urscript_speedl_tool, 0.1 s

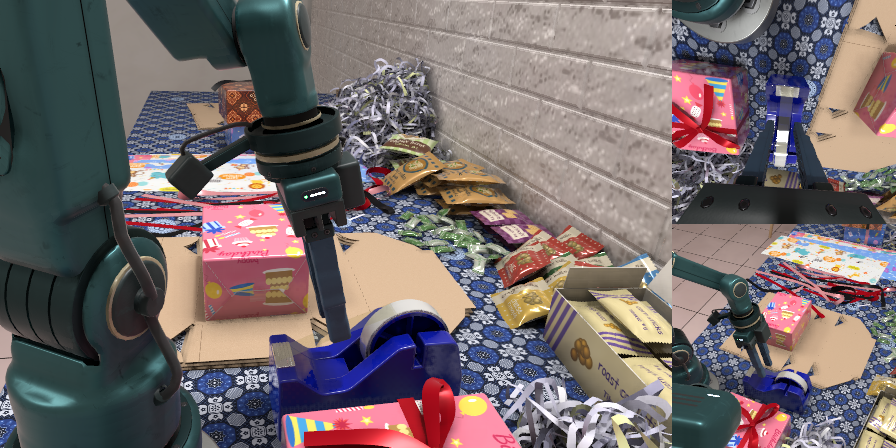R 10 250 390, 22 97 5, -24 1 97, 27. Camera 356, 2 39 92, 100 -5 0

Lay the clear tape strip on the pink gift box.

speedl(in_tool([-0.002, 0.003, 0.025, 0.00, 0.00, 0.00]), a=5)
rq_move(168)
